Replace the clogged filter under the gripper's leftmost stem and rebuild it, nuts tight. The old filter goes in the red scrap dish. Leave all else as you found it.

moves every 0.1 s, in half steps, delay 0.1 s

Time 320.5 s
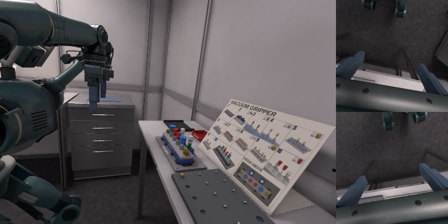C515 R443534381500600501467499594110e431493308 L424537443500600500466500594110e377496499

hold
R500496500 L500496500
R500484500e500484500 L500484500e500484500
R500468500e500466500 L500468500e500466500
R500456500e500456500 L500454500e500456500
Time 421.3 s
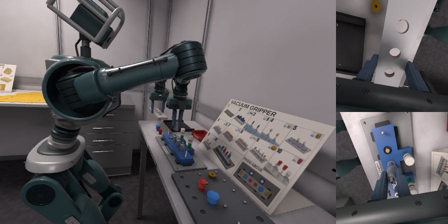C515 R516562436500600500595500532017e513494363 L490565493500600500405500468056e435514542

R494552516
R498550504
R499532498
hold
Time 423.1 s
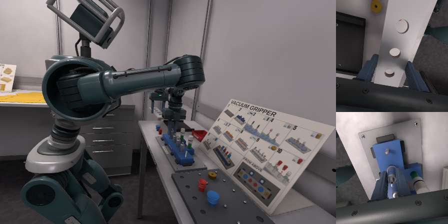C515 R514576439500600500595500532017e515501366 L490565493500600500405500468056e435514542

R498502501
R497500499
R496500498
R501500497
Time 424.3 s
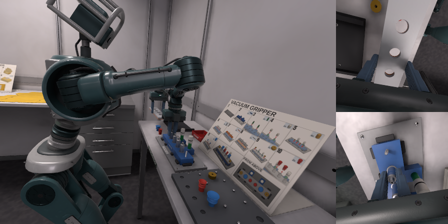C515 R514578439500600500595500531017e516501366 L490565493500600500405500468056e435514542

hold
hold
R500502500500500500515
hold
hold
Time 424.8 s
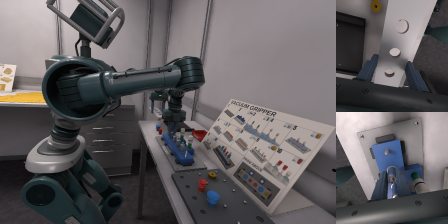C515 R514578439500600500595500531026e516502367 L490565493500600500405500468056e435514542

hold
hold
hold
R500486500500496500500
R500466500500488500500
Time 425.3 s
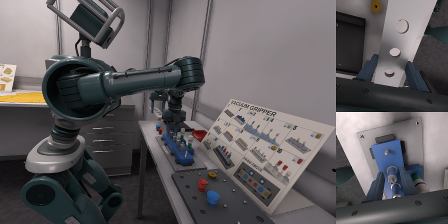C515 R514577439500600500595500532032e515501366 L490565493500600499405500468056e435514542

R502444496500482500500
R505432487500476500500e491466480
R516438467500470500506 L505498489
R531460442500468500500 L511498470
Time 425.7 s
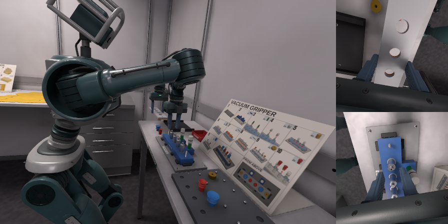C515 R516564436500600500587500548038e514495361 L490565492500600499405500468056e435514542

R543480422500468500500 L521498446
R549494410500466500500 L531498422
R550498407500466500500 L537498409e582486450
R549502405498468501500 L539498405
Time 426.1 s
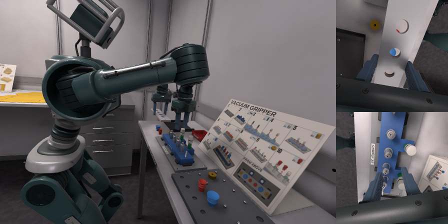C515 R524562420500600501575499566038e513497348 L495565480500600500405500468056e445513538

R549500405500468500500 L539496405
R550500404500468500500e476514427 L537498406
R552500406500466500500e473512433 L537498406501500497500
R550500407500466500500e473514441 L539498405
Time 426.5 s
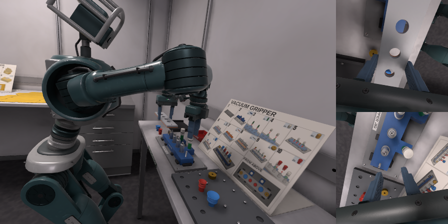C515 R535562399500600501557499582038e509500331 L503565460499600500405499468056e462511524

R550504407500466500500 L538498403
R550512407499464498500 L538498403
R545532418499462498500 L537498406
R535556434498460501500 L537498406
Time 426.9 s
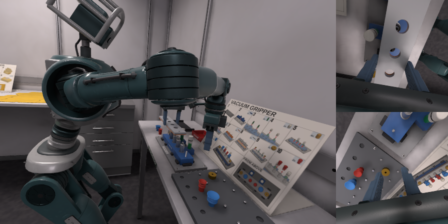C515 R546564379500600501534499594038e503505318 L512565439500600500405500468056e475511507

R522566458498466501500 L534504416
R511560480499474498500 L528512435
R504540495501484497500 L517522461
R500518500 L506530484
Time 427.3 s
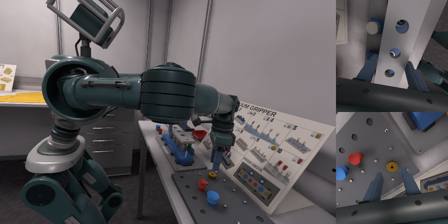C515 R550577372500600500511500599038e502511314 L519567423500600500405500468056e482512487

L501528497
hold
L501500502
hold
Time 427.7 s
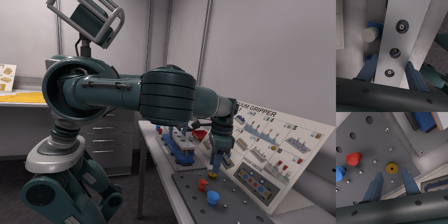C515 R550578372500600500511500599038e502512314 L519571422500600500405500468056e482514487

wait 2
L498500501
L498504501
L498508501
L500510500
L500510500
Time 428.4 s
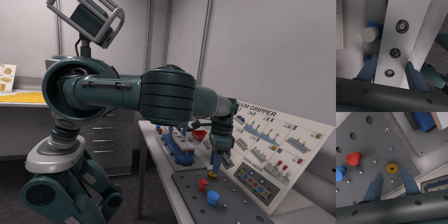C515 R550578372500600500511500599038e502512314 L519573422500600500405500468056e482515487

L500510500
L500508500
L500508500
L500508500
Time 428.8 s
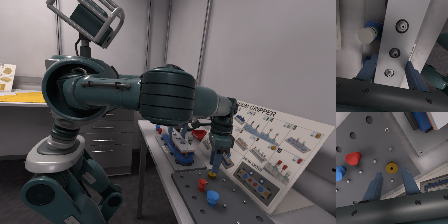C515 R550578372500600500511500599038e502512314 L519575422500600500405500468056e482517487

L498510501
L500510500
L500508500
L500508500
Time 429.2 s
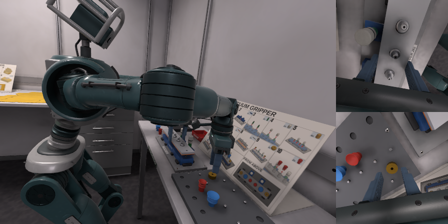C515 R550578372500600500511500599038e502512314 L519578423500600500405500468056e482518487

L500510500
L500510500
L500508500
L500508500
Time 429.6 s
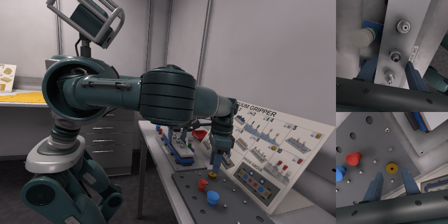C515 R550578372500600500511500599038e502512314 L519580423500600500405500468056e482519487

L500506500
hold
L500500500
hold
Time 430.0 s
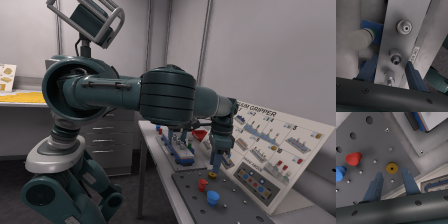C515 R550578372501600500511500599038e502512314 L519581423500600500405500468056e483519487

hold
L500502500500500500512
hold
hold
hold
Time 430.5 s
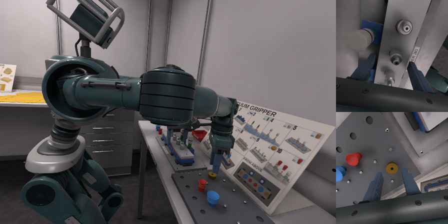C515 R550578372501600500511500599038e502512314 L519581423500600500405500468068e483520487

L500488500499496498500
L500468500500490500500
L498442501500480500500
L499422503500470500500
L499422516500466500470
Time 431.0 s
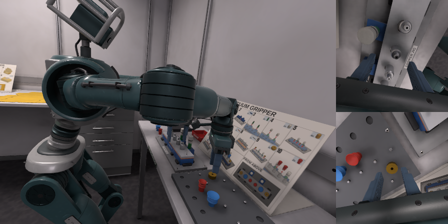C515 R550578372500600500511500599038e502512314 L519575423500600500408500461068e482516487

L497444531500468500500
L494472555500470500500
L491490579500468500500
L491498596501466502500e469492578
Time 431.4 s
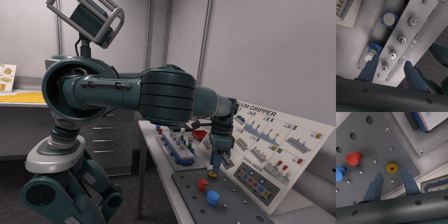C515 R550578372500600500511500599038e502512314 L518562431501600500422500438044e479510497

L490500602501464502500e461490581
L489500603500462500500
L489502603500462500500
L489510600501460502500
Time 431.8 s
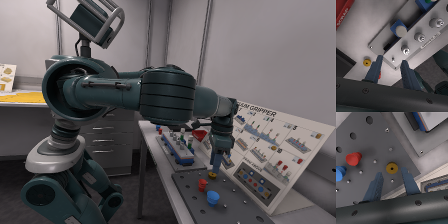C515 R550578372500600500511500599038e502512314 L515562453501600500442500419038e469509515

L490526594501458502500
L491548582501456502500
L493572561500454500500
L497576534500460500500
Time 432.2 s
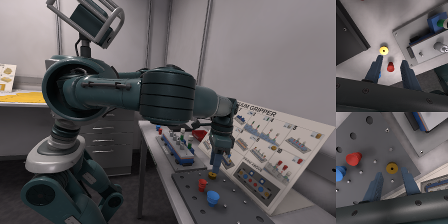C515 R550578372501600500511500599038e502512314 L513568470500600500466500406038e462511524

L499564516500472500500
L501540504502484499500
hold
L499502498500498500500
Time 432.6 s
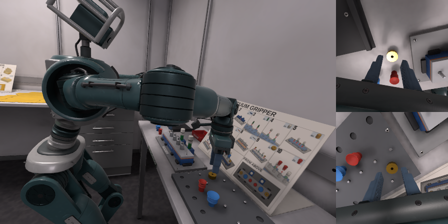C515 R550578372501600500511500599038e502512314 L513581475500600500488500401038e460518526

hold
hold
R500520500 L500518500
R500538500e503504505 L499536498
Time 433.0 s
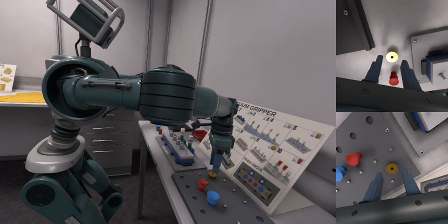C515 R550578372501600500511500599038e502512314 L513582475500600500489500401038e460519526

R501544502e508510509 L499540498
R501532502e507512507 L500532500
R499518498e501504502 L500518500
R499508498
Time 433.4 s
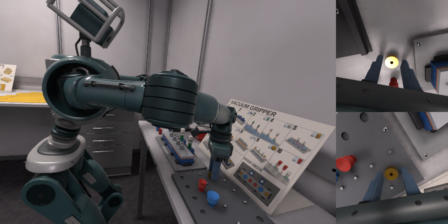C515 R550585372500600500511500599038e503513315 L513588475500600500489500401038e461521526

hold
R500498500501500502479 L500498500500500500479
R500500500
hold
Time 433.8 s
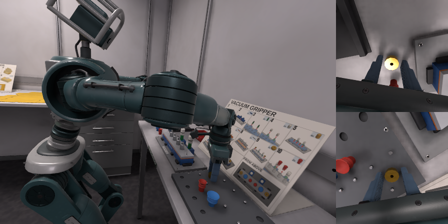C515 R550586372500600501511499599029e503513315 L513589475500600500489500401030e461522526

L500500500
hold
hold
R500496500 L500496500
R500490500 L500490500
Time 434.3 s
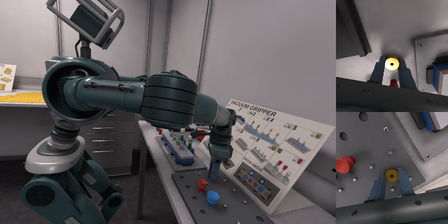C515 R550586372500600501511499599026e503513315 L513589475500600500489500401027e461522526

R500484500 L500482500
R500478500499498498500 L500478500500498500500
R500462500499482498500 L500470500500480500500e498480501
R496448505500464500500e497484499 L502460499500456500500e498474501
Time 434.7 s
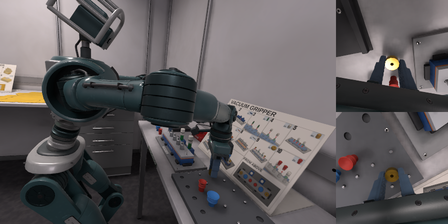C515 R550582372500600500509500600026e502513315 L513586475500600500491500400027e461521526

R484442519500444500500e498484501 L500446493502430499500e501470497
R465448534498428501500 L497440485502410499500e502472496
R448462555498422501500 L498444470502400499500e511466485
R432486571498422501500 L495460455500398500500
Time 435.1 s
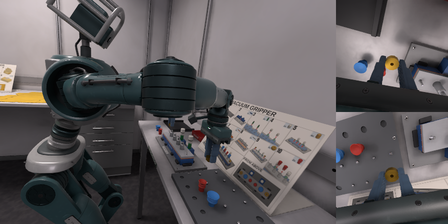C515 R545571377500600500465500594026e502508315 L513574472501600500545500411027e461515526

R429498576501424502500 L493478437500396500500
R431500569501430502500 L491488424500396500500
R448508551501444502500 L491498421500400500500
R470514530500462500500 L493502430500410500500
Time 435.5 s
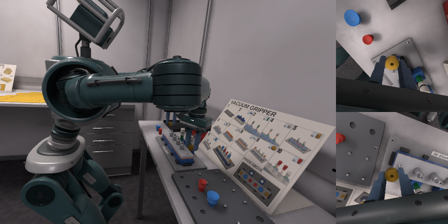C515 R530571393500600499419500559026e506507322 L511570456500600500597500474027e468510517

R487510514500482500500 L494510453500430500500
R498504504500494500500 L497514475500454500500
R500500500 L499510491500478500500
L501502497500492500500
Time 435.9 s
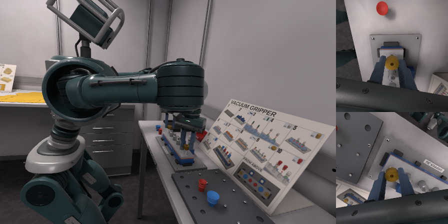C515 R528572395500600499414500552026e507508323 L510572450500600500600500510027e471510512

L500500500
hold
hold
R503500498
R505500497 L497502499
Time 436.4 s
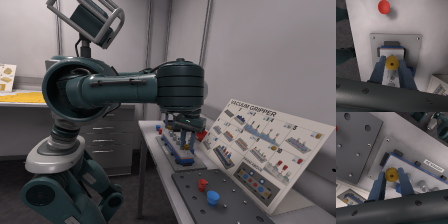C515 R528572395500600499415500552026e507508323 L510572449500600500599500511027e471510512

R503502498 L497506499
R502504499e500496500 L500510500
R500506500e500494500 L500510500
R500506500 L500508500
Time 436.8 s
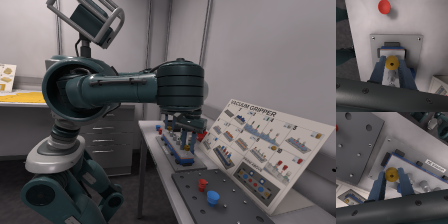C515 R529573394500600499415500552026e507508323 L510574449500600500599500511027e471511512

R498508501 L500508500
R500508500 L500508500
R500508500 L500508500
R500508500 L500508500
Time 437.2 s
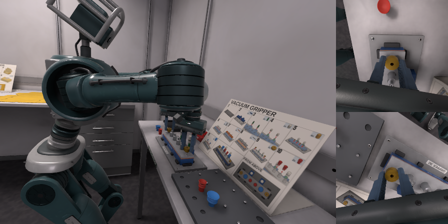C515 R529575395500600499415500552026e507508323 L510575449500600500599500511027e472512512

R500510500 L500506500
R500510500
hold
hold
